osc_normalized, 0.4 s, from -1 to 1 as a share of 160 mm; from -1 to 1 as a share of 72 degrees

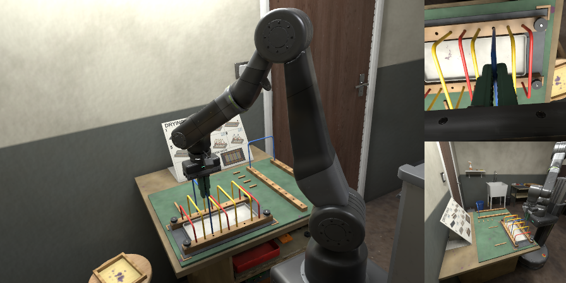R 408 201 192, 1 -1 -100, 0 100 -1, 5. Base. Camera -362 469 690, 86 -35 -37, -41 -91 -10

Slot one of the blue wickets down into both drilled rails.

[0.001, -0.009, -0.004, 0.000, 0.000, 0.000, 1.00, 0.000, 0.000, 0.000]
